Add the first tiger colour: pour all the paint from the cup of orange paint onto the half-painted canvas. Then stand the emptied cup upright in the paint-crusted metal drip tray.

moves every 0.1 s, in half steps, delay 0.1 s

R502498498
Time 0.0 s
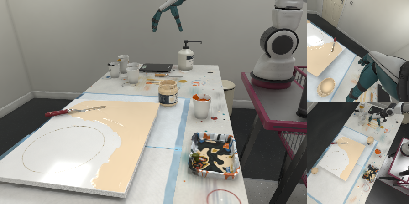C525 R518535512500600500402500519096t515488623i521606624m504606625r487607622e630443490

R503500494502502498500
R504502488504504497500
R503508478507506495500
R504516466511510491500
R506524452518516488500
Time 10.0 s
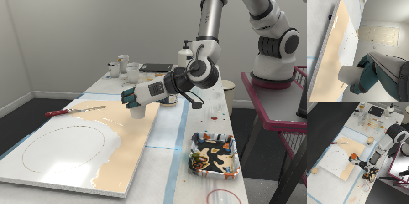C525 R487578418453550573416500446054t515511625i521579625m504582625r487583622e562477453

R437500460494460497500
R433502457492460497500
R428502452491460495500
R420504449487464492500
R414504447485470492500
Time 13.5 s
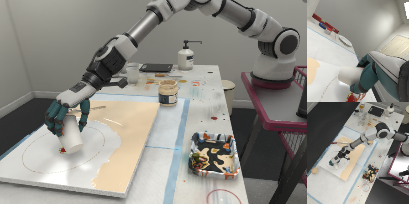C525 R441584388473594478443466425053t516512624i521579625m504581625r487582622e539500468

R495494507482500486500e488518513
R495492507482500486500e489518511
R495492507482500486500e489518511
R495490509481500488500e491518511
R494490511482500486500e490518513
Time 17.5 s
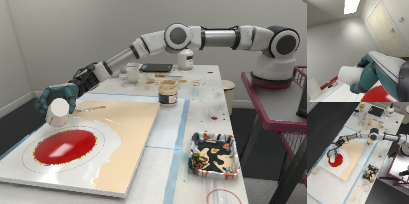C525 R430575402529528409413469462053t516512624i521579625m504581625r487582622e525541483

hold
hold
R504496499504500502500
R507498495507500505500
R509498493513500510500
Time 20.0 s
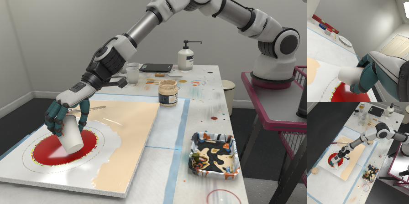C525 R441584388470593481444467424053t516512624i521579625m504581625r487582622e540499468

R515492494531502524500e496500518
R525492495531502524500e498496518
R537490495531504526500e507486505
R551488497531506524500
R565488498529506524500
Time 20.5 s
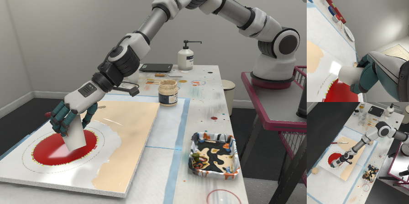C525 R446583388450586507449477417053t516512624i521579625m504581625r487582622e540497470

R580488502531508524500
R590490504529512522500
R604490503530514518500
R610492508528514516500
R618496505528514516500
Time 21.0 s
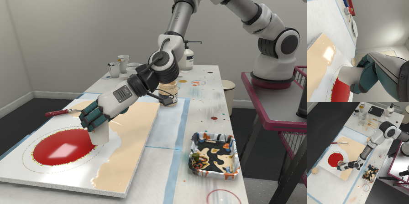C525 R466580389436569533446489417053t516512624i521579625m504581625r487582622e550486463

R616502505526514514500
R614502505521514511500
R614502507515516506500
R610502508512516504500
R614506507510514501500
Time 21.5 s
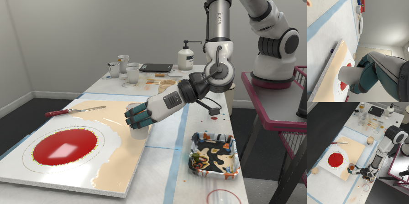C525 R495579391433553552437497422053t516512624i521579625m504581625r487582622e561479450

R616510507506514501500
R614512507502514500500
R614514505500514500500
R610518504500514498500
R608524504502514498500
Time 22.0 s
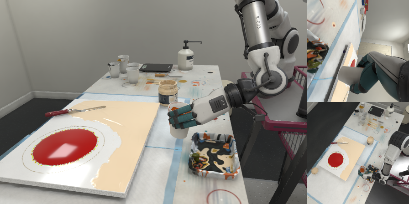C525 R524582393439550561429499430053t516512624i521579625m504581625r487582622e570477440

R598528505502514498500e514524453
R578532502500510498500
R556532501500508498500
R534528500
R514520500
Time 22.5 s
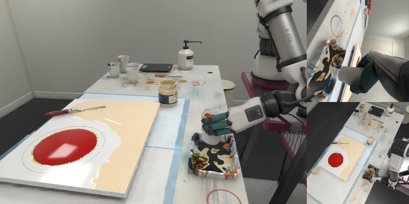C525 R547589394445550567423500436053t516512624i521579625m504581625r487582622e574483429

R506510501
R502502500
R502498500
hold
R502498500
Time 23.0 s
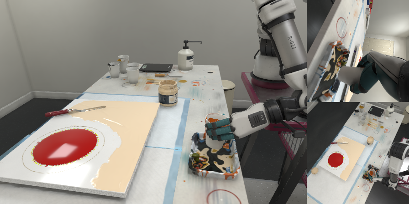C525 R548592394446550567422500437053t516512624i521579625m504581625r487582622e574485427

R502502500
R502508502
R502518502498500500500
R504526502496500498500
R504530502
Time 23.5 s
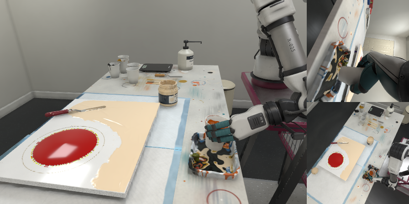C525 R548595394446551567422500437053t516512624i521579625m504581625r487582622e573487426

R503528504
R501522504498500500500
R502516502
R502510502498500498500
R502506500
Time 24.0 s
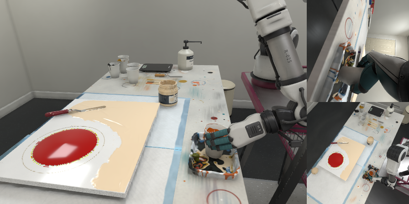C525 R549602395446553566422500437053t516512624i521579625m504581625r487582622e571491423

R502502500
R502500500
hold
hold
Rt500507500i500496500m500497500
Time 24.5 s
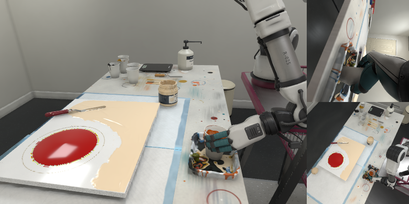C525 R549603395447553566422500437053t515512624i520579625m504581625r487582622e571492423

Rt501500500i500500501m500499500r500499500
Rt500498500i500502500m500502500r500502500
Rt500496500i500504500m500504500r500505500
Rt500491500i500512500m500511500r500511500
Rt500480500i500522500m500521500r500517500
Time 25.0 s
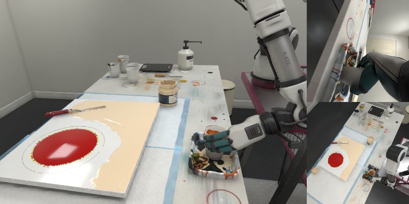C525 R549603395447553566422500437058t515509624i521581625m504584625r487584622e571492423

Rt500484500i500517500m500516500
Ri500509499r500509499
hold
hold
R504496499
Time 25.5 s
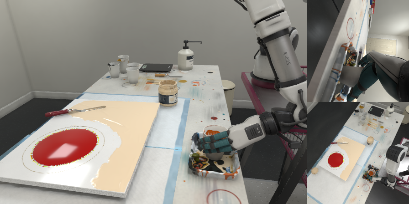C525 R549603395447553566422500437096t515491624i521602625m504603626r487602621e571492423

R507492493
R514484482
R524476471
R531462462
R538446457e525480497
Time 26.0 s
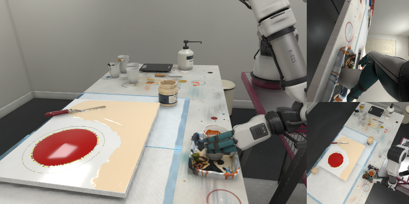C525 R551601391447553566422500437096t515491624i521602625m504603626r487603621e573491422

R545432451e524476501
R542428455e513482506
R535432460e499492510
R526442473e486500512
R518456482e489500509
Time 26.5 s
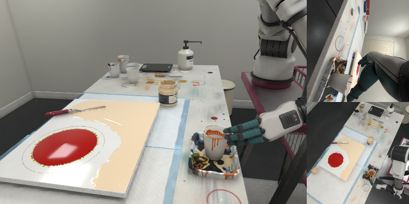C525 R561585379447554566422500437096t515491624i521602625m504603626r487603621e577486423

R511468489e497498506
R507482495
R504492499
hold
hold
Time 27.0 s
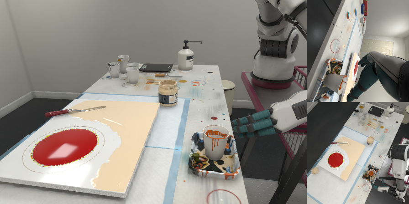C525 R564578377447553566422500437096t515491624i521602625m504603626r487603621e576486424

hold
hold
hold
hold
hold
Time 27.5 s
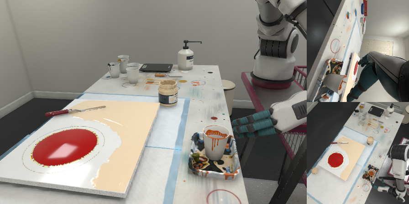C525 R564578377447553566422500437096t515491624i521602625m504603626r487603621e576486424

R502496500
hold
hold
hold
hold
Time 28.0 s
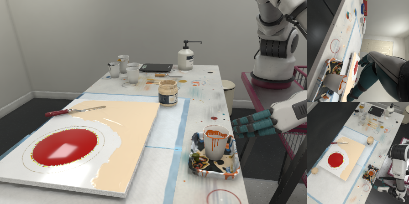C525 R564578376447553566422500437096t515491624i521602625m504603626r487603621e576486424

hold
hold
hold
hold
hold
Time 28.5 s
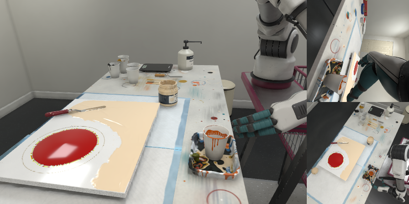C525 R564578376447553566422500437096t515491624i521602625m504603626r487603621e576486424

done
